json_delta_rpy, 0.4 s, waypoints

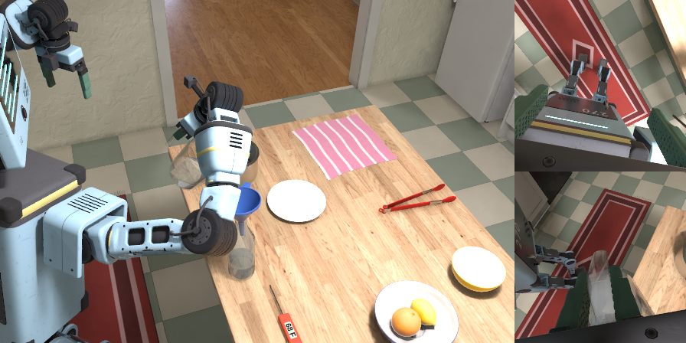R 346 -335 1355, 8 65 -75, 99 -12 0, 22. L 298 -25 1428, 0 0 -100, 0 -100 0, 110. Camera -526 -961 2188, 67 31 -68, 43 -90 1

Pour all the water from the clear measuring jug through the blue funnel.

{"right": {"position": {"x": -11.5, "y": -35.3, "z": 6.0}, "rotation": {"roll": 13.7, "pitch": -1.4, "yaw": -0.2}, "grip": 0.00}, "left": {"position": {"x": -0.2, "y": 0.0, "z": 0.1}}}
